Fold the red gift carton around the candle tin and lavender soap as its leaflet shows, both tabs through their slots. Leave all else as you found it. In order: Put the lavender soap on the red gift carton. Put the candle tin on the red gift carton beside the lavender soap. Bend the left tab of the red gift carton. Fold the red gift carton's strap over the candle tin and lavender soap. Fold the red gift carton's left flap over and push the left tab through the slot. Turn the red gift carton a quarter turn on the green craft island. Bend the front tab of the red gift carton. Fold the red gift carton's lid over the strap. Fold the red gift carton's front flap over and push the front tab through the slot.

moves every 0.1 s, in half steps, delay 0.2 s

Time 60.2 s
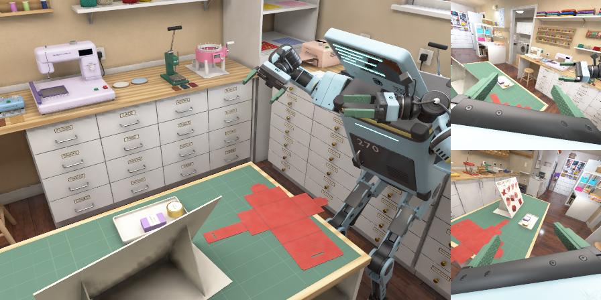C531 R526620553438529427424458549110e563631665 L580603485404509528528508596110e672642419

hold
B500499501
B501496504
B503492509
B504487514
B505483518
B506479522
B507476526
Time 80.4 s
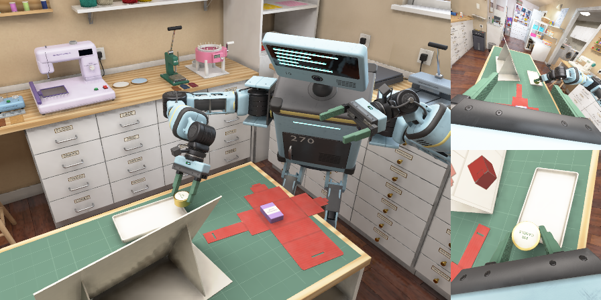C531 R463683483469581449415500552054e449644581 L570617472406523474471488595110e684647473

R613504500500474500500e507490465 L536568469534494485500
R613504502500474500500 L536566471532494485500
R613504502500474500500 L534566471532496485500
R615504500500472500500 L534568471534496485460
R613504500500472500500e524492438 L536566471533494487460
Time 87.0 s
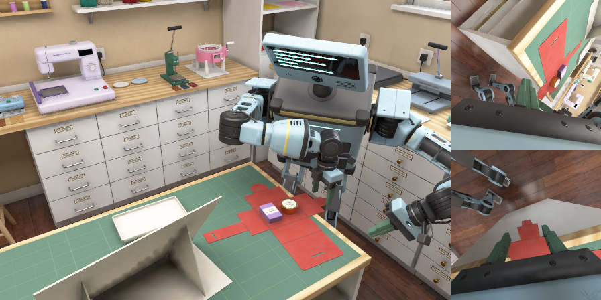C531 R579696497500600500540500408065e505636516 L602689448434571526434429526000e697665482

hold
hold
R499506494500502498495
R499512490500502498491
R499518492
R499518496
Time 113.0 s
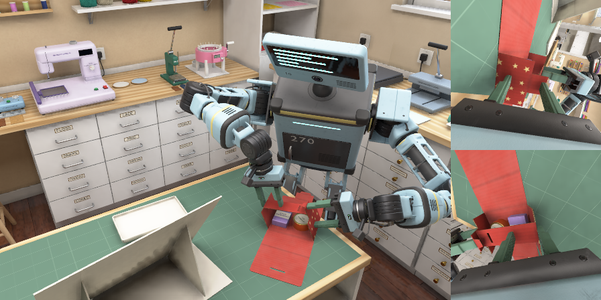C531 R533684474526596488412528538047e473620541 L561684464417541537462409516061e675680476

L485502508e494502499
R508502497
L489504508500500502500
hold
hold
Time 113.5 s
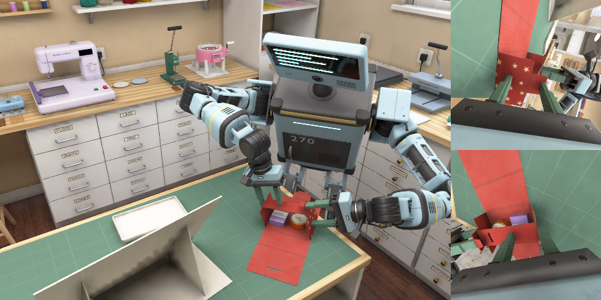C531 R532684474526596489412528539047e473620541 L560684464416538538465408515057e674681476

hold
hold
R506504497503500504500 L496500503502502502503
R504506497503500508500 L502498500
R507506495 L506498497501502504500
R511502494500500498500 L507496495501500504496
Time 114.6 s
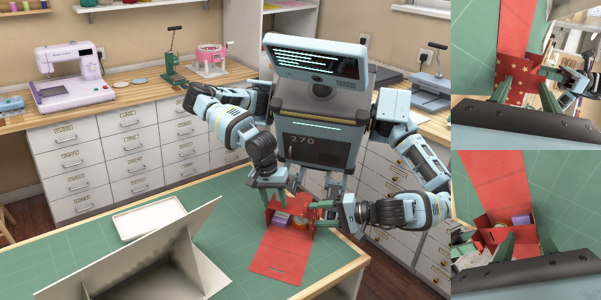C531 R535684472524596489412526539046e476620538 L562683463415536538467407514056e676682477

R510502497 L504502497
R506502497
L500502500
hold
hold
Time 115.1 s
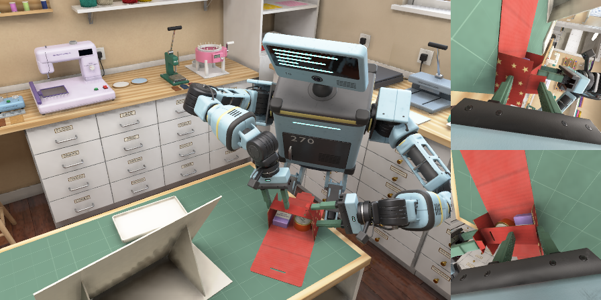C531 R537684471526596489412528539046e477620538 L563683462415536538467407515052e676681477

R502502500 L498506500497500490504
R500502502500502500500 L496510501492500483505
L496512503491502481500
R502500500 L496510503494500485497
R508498497 L502508500497500494500
R511498494 L506506497503500504495
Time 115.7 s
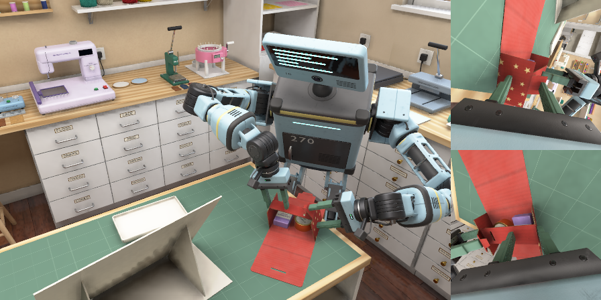C531 R537685472525596489412528540046e477620538 L563685463420548537457412519057e675678476

R513500494 L508504497506500511500e511510509
R513500494 L506502497506500513500
R513502494500500498500 L506504497506500515500
R513504494 L508504497506500515500
R513504494 L506506497506500513500
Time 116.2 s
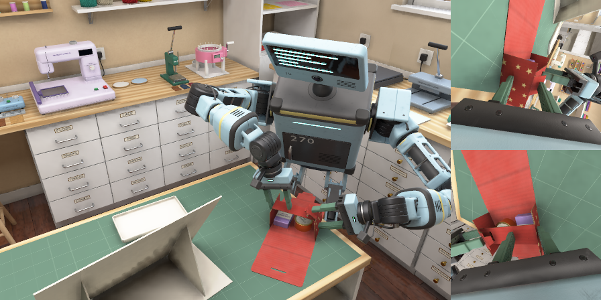C531 R539684471525596489412527540047e478620536 L565685462417541538462409517051e677679477

R512504496 L504504497506500511503
L500502500503500506503
L498502500500500502495
R502504500
hold
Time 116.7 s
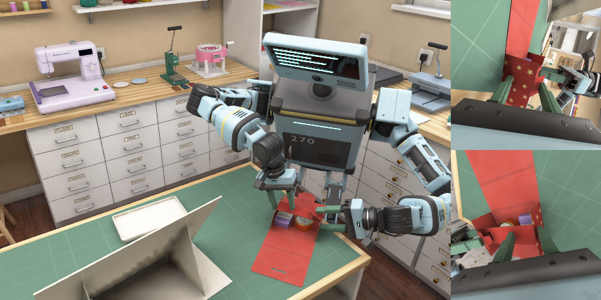C531 R541684470525596489412528540047e479620535 L567686461414532539471405513050e679683480

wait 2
R498502502500500500500 L500496500497500492500
R496502503500502502500 L504492497494502483495
R495502505500502500500 L508490497491502479500
R494500503500500498500e495496507 L508492497489500479495
R494498503499500496500 L506492497489500481500
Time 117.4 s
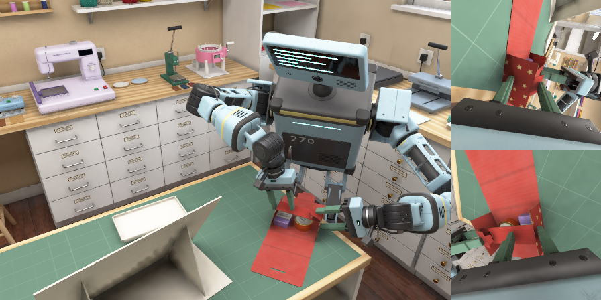C531 R541684470525596488413527540046e479620535 L567685461416539539465408516044e678681478

R496498501497500496500 L506492497491500479495
L504494497491500479500
R498500500500500498500 L502494498492500483500e492468487
R500500500500500498500 L502498498497500490500
R500500500 L502498500499500496500
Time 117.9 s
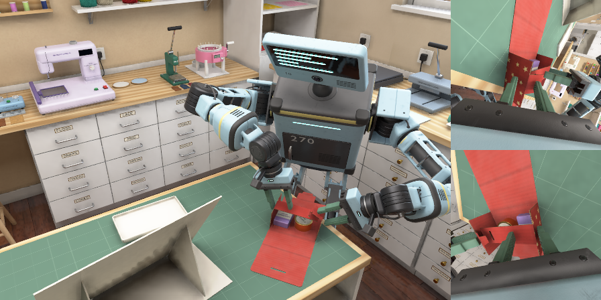C531 R540684471527595487413530540046e478620537 L569683460426557535448418524035e677672474

hold
L500500500500500500496
hold
L498502500
hold
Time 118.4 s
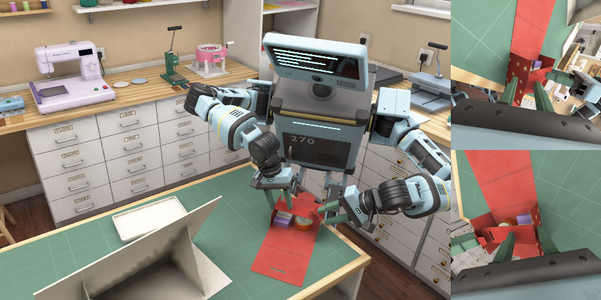C531 R540684471528595487413530540046e477620537 L569682460429561534444421525031e676669473

hold
L500500500
hold
hold
L500502500
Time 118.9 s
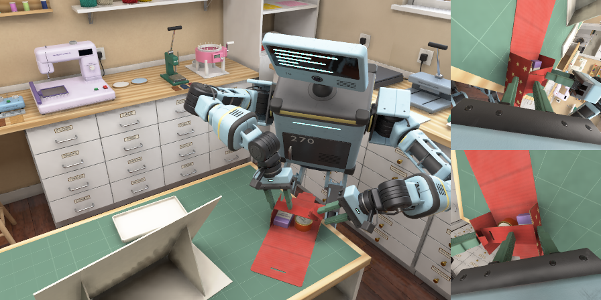C531 R539684471528595487413530540046e477620537 L569682460429561534444421525031e676669473

L500506500
L500508502
L498506502
L498504500
L498504500
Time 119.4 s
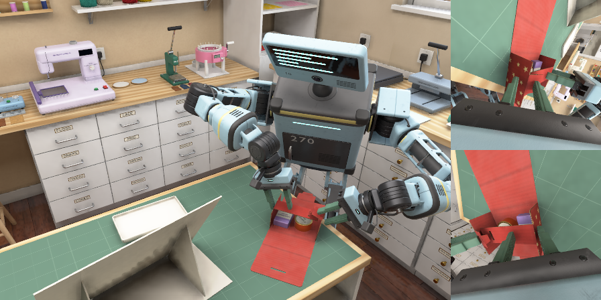C531 R539684471528595487413530540046e477620537 L569683460428561533444421525031e676670473

L496504501
hold
L496502503
L494502503
L494502503
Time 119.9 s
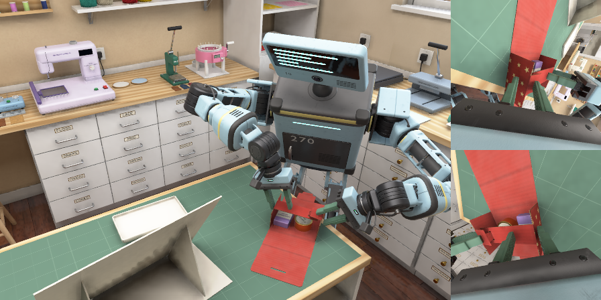C531 R539684471528595487413530540046e477620537 L568684461428561534444421525031e676670473

L496502501
L498504500
L498504500
L498504500
L498504500
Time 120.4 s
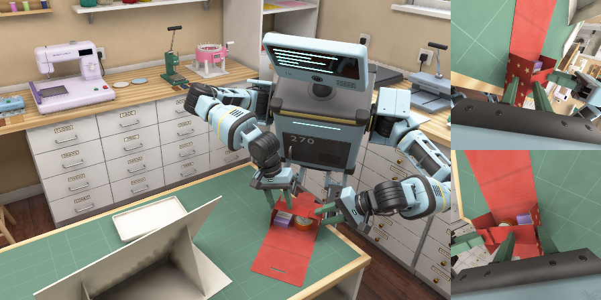C531 R539684471528595487413530540046e477620537 L567684461428561534444421525031e675671473

hold
L500504500
hold
hold
R498498500500500498500 L502502500501496496500
R494494503497500496500 L504500497503490492500
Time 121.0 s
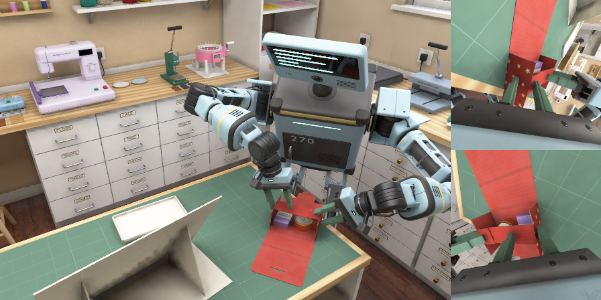C531 R539684471528595487413530540046e477620537 L566685461428561534444421525031e675671473

R487492506497500494500 L507496493504482487500
R483490510497500490500 L511494490506474483500
R483492521494500487500 L513490490505470481500
R482494531492500485500 L511488492505470481500
R484500543494500485500 L509488495507470481500
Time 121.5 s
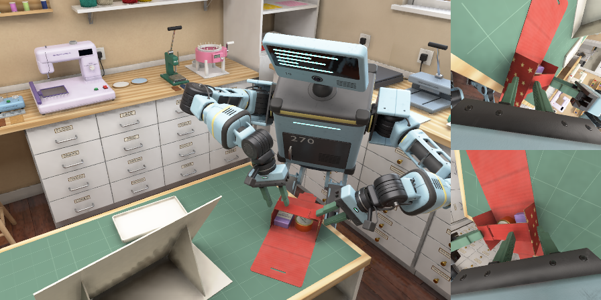C531 R537682473533593485415537539046e473621541 L568684460431567525433427513031e676668473

R487506550494500485460 L507490493507470481500e497466492
R490510556492500485460 L500490498507470481500
R492512560494500485460 L490492501507470481540
R494514559494500485471 L483492506507470481540
R496514557494500483500e467526565 L479492507507470481539
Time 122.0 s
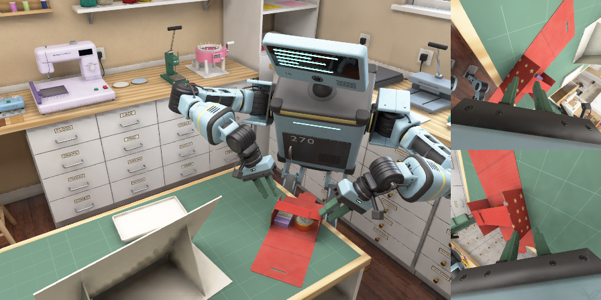C531 R533684486546586478422551535022e461626555 L570681458439579511421440487031e676660471

R506516556494500483500e474524558 L479492507507470481500
R517516548492500485500 L481494509507470481500
R532516542494500485500 L481492509507470481500
R543514536494500485500 L481494509507470481500
R551514529494500485500 L479492509507470481500
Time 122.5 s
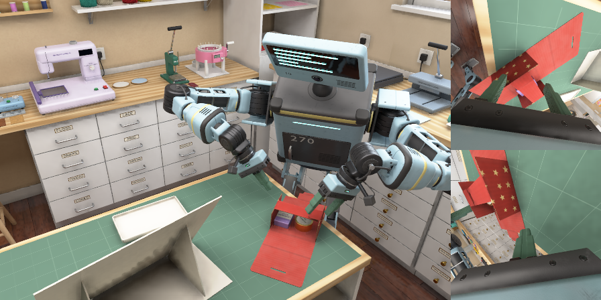C531 R536688501559576472431565531000e453633571 L564679460453588501419457460077e666653467

R554514525494500485500 L479492511507470481500
R551514517494500489500 L479492511507470481500
R544514510495500491500 L481492509507470481500e443468500
R535512503e509496475 L481492509507470481500e446464504
R524508499499500496500e511492474 L481494511507472481500
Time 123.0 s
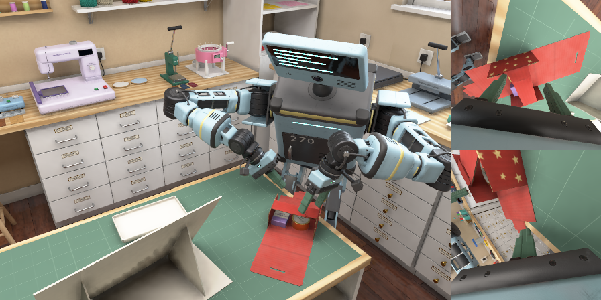C531 R549691508568566468440575527000e452637571 L559677463471596496428476435076e652645466

R516502498 L480496513507472481500
R508504497 L480504513507470481500
L482506513507470481500
R500500500 L483508510506474483500
L487506508504480487500
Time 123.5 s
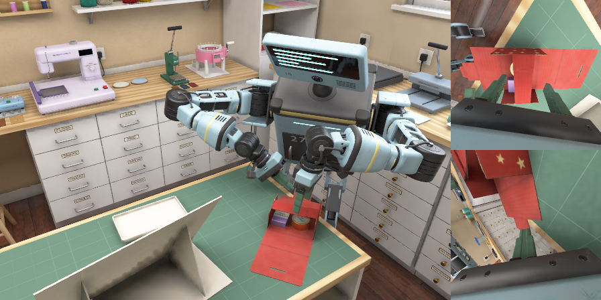C531 R554693507570564468442577527000e454637565 L554676466490599497447493416076e636638467

L493504505503486492500
L496502503501494496500
hold
hold
hold
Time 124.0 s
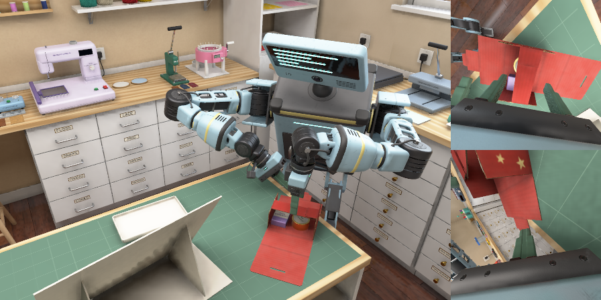C531 R554693507570564468442577527000e454637565 L551677468500600500458500409076e628637469

L498508502500498500486
L497518505500496500500
L495530505500496500500
L495536505500496500500
L497530505
L500520502
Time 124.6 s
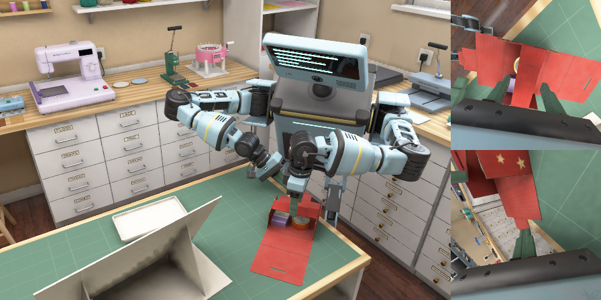C531 R554693507570564468442577527000e454637565 L550682469500600500461500408062e627639469

hold
L500502500
L500500500500500500490
hold
L500500500
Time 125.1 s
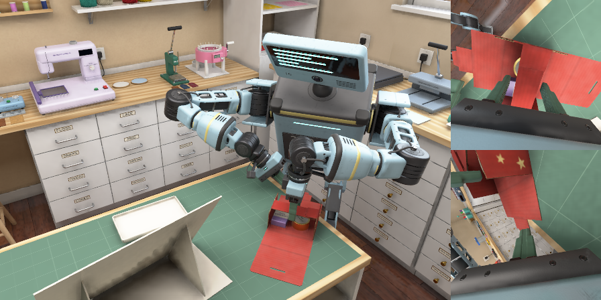C531 R554693507570564468442577527000e454637565 L550686469500600500461500408062e627642469

hold
L500500500500500500485
hold
hold
hold
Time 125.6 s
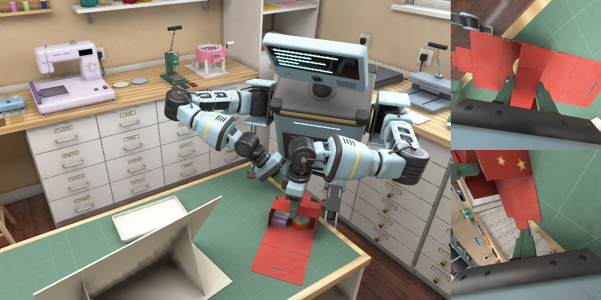C531 R554693507570564468442577527000e454637565 L550686469500600500461500408043e627642469

L500500500500500500493
L500500500500500500504
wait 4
R494500503 L500490500
R487500508500498500500 L500478500
R483500510500496500500 L498460500
R487500510500496500500 L498450500e495468505
R500500502 L500456500
R517500494 L502468500
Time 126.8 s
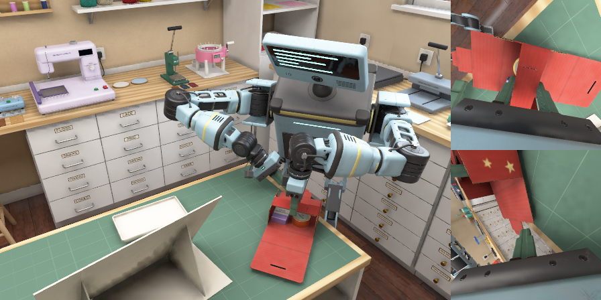C531 R552693509570564469441577526000e453638568 L550681469500600500461500408043e627640469

R532494485 L502484500
R536484481
R524468485e515472474
R506454487
R496446482
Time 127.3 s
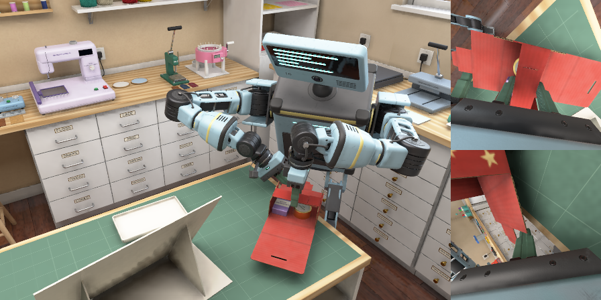C531 R557692507570564470441577525000e455636562 L550674469500600500461500408043e626635470

R491448477500498500500
R488452469
R487458463
R487468467
R489480477
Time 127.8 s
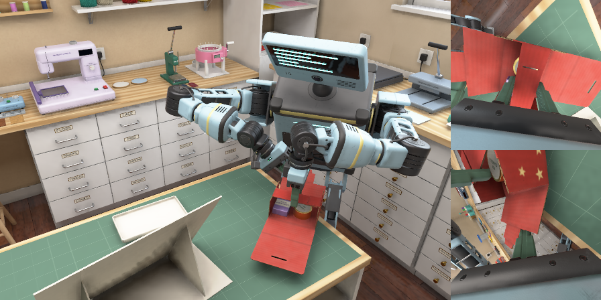C531 R556678501570565470441576525000e456631562 L550674469500600500461500408043e626635470

R485486492496498501500 L501498510500504500500
R475488506490492503500 L507500521500512500500
R456486516485486506500 L510500531500524500500
R439482523479482507500 L511498535500532500500
R428484522475478510500 L508496525502538500500
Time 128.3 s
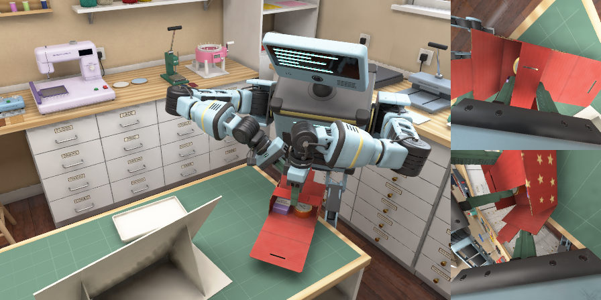C531 R552672497570564470439576521000e455632564 L551675471500600500458500409043e627636470

R424488517473476510500e481520567 L504498514502540500500
R422500507475476510500 L501500506500538500500
R421508499475478510500 L501500504500538500500e500498500
R420514493473478510500 L498498502500538500500
R420516493473476510500 L500498502500536500500e500482502
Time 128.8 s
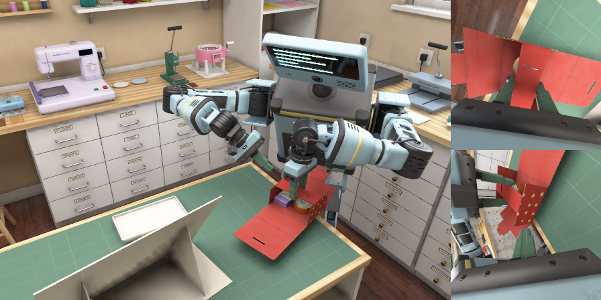C531 R532669501571564470431572491000e450639581 L553675477500600501430500429043e628637469

R422516491473476508500 L501498504500536500500e502478502
R422516491473476508500 L498498502498538500500
R420518491473478510500 L496502501500538500500
R420518491473478510500 L492500499500538500500
R420516493473476510500 L479498497500536500500e481494507
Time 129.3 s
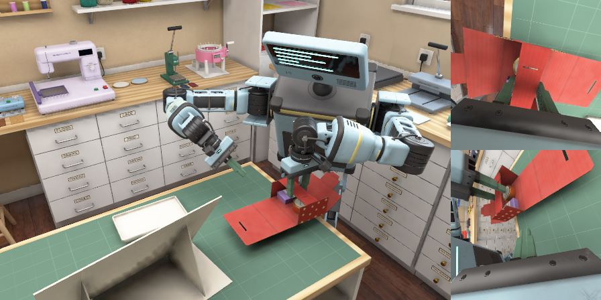C531 R511673499572562470431560459000e448644589 L552674478500600500409500459043e628634469

R422516493473476512500 L465498495500536500500
R420514491473478510500 L456498490500538500500
R420514491473478510500e500504488 L452498489498538500500
R422518491473478510500e500500488 L450500489498538500500
R422518491473478510500 L450500489500538500500
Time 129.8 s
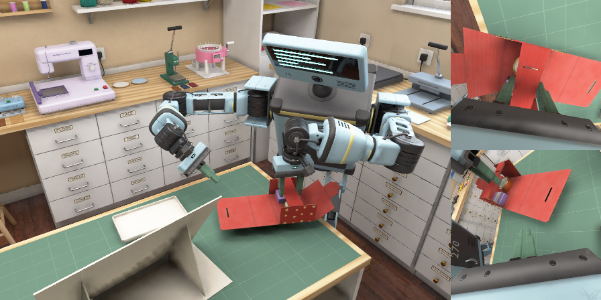C531 R488678497573562470438540432000e448648591 L545674476500600501400500494043e621634472

R426520492475478510500 L452500489500536500500
R436526493475478510500 L454498490498534502500
R458540492475478510500 L465498493498526502500
R483548492475480510500 L477498495500516500500
R499542494481486507500 L490500497500508500500
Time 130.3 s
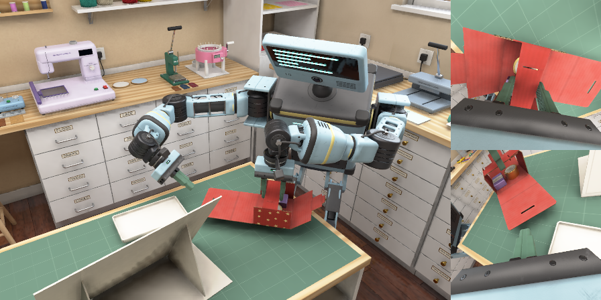C531 R468683495574561471453516413000e449650585 L532675473500600500404500528043e608634478

R507532495489490506500
R519516491
R533502487
R544484486500500500500
R550466483
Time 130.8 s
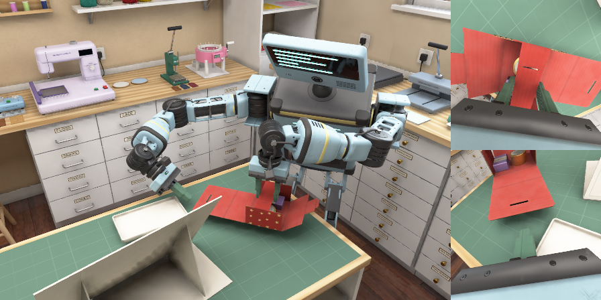C531 R467693493574561472464500407000e449654582 L529675473500600500407500536043e605634480

R540438484 L500504500
R535414487e501470490 L498510500
R550412483e502466486 L494520503
R569426476 L494530503
R581442473 L498536500
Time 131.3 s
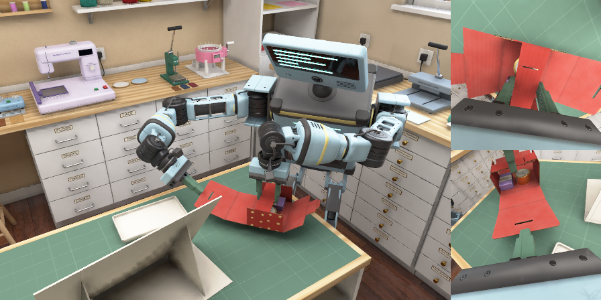C531 R478680489573562471464500407000e449650581 L529676472502600499407502536043e604635480

R585448470 L500532500
R571460474 L500524500
R550472481500500500500 L500516500
R525486490 L500506500
hold
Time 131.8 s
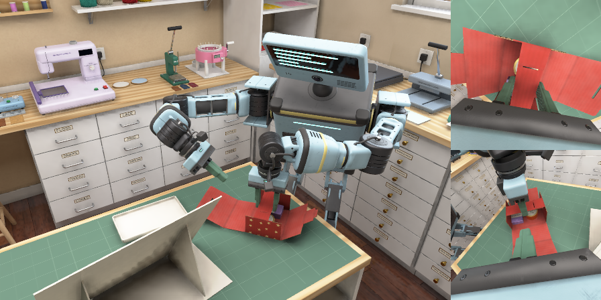C531 R498664482574561471464500407000e451644573 L529684472500600500407500536043e605640479

hold
R500500500
L500500500
L500502500
L500504500500500500519
hold
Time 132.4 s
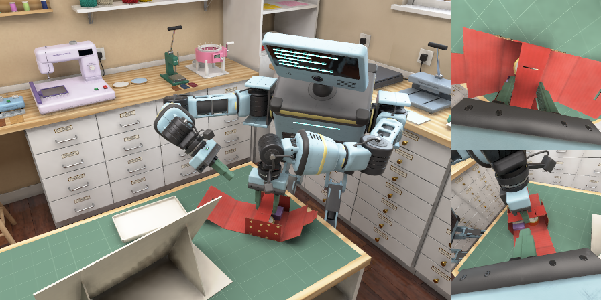C531 R501662480574561471464500407000e452644571 L529685472500600500407500536043e606640478

hold
hold
R502500500 L500498502
R512502496 L502488500503500504500
R527506490500500502500 L506476497504500512500
R550512481503500504500e509490477 L523466491507500521500e556492468
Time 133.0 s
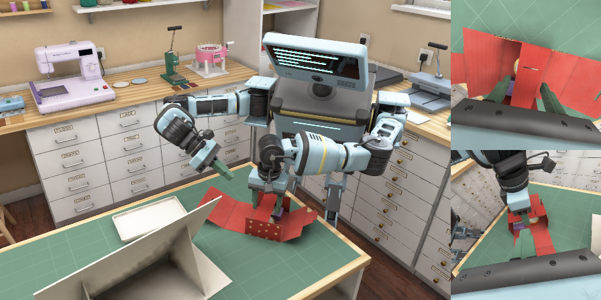C531 R501662480574561471464500407000e452644571 L529686473500600500407500536062e606641478

R571514472503500504500 L542460484512500529500e591498457
R584516468501500504500 L565468473513500533500
R588520465501500506540 L582478466513500533500
R588522465503500506540 L592486463513500533500
R588520465503502504540 L592486463515500534460
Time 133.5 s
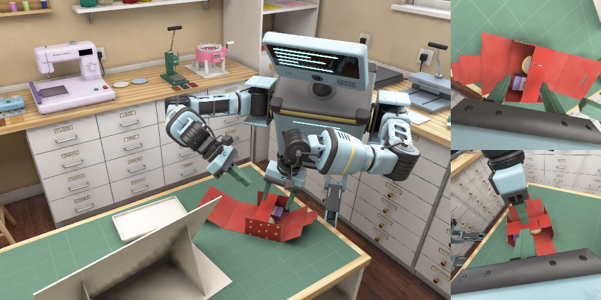C531 R516665475572563472464500407000e455642563 L537677469479597508409478535062e625641470

R582524468503502504540 L590490465515500534460e633546498
R577528471503500504540e535492447 L586498466513500533460e622544509
R569530474501500504533 L576514469513500533460e610550519
R563532475501500506500 L563528475512500531468
R557536478 L538536485509500523500
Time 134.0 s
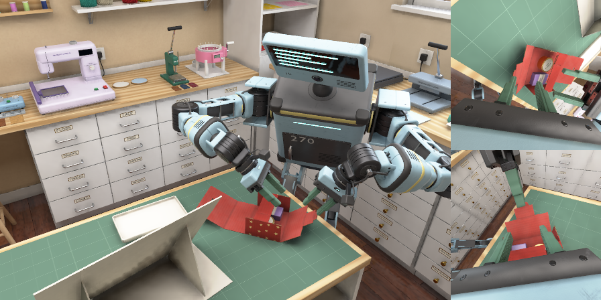C531 R540672465569567474464501407064e464640546 L562674459449584519421446530032e661653467

R552530479501500504500 L515534494506500515500
R536524485 L498528500503500508500
R523514491500502502500 L490516503
R510508497 L491508505
R502500500500500500500
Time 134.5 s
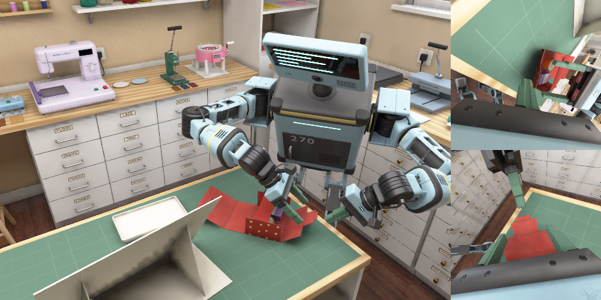C531 R555680460566570474464500407082e473641536 L571682455434571525434430525000e676664472

R500500500
hold
R502502500500500500488
R510508499
R518516496
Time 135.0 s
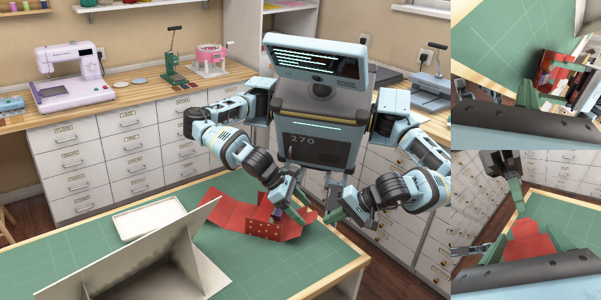C531 R556681459566571474464500407082e473641535 L570683456434571525434430525000e675665472

R522520495
R520518495
R512512498500498500500 L492498503
R504504499500498500483 L485498508502502502500
R500500500500500500500 L481498511
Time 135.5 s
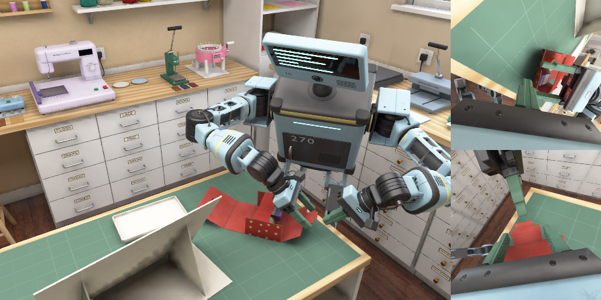C531 R560685458566571474464500407070e476643532 L570683456434571525433430525000e675665472

L481496509
L481488509
L483482506
R500500500500500500493 L483480506
R502502500500500500504 L481480509
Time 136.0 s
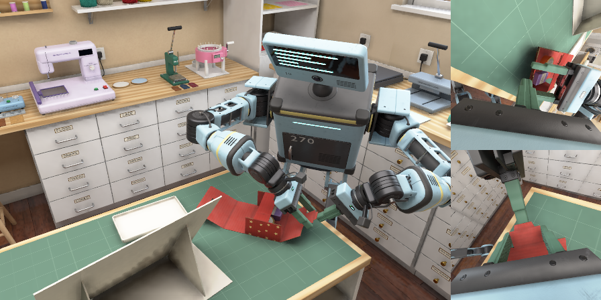C531 R561686458566571475464500407059e476643532 L565682458434571526434429525000e671665470

L483486506
L486494504
R500500500 L488502504
L490508503
L492512503
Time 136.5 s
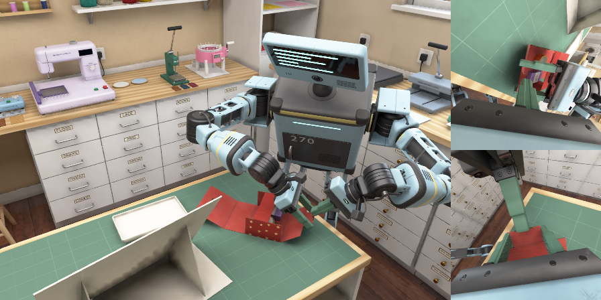C531 R561686458566571475464500407059e476643532 L561678460434571526434429525000e667663469

L494512503
hold
L500502500
L508494497e508490499
R500498500500500500519 L515490494
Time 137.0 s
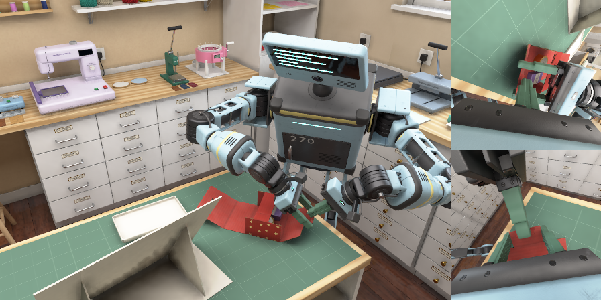C531 R561686458566571475464500407059e476643532 L559680461434570526434429525000e666664469

L525492490
R498498500 L531500490
R494492503 L527518490
R487482506 L517532494
R471470510500500498500 L498532500500500502500
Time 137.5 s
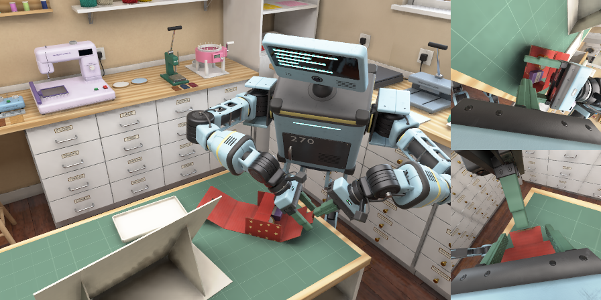C531 R561685458566571475464500407078e476643532 L564679459434570526434429525000e670663470

R454462517e470482532 L481526507
R431462526498500498500 L475520510500500502500
R416466532498500498500 L481514507
R404480538500500498500
R400482538499498496500 L498500500
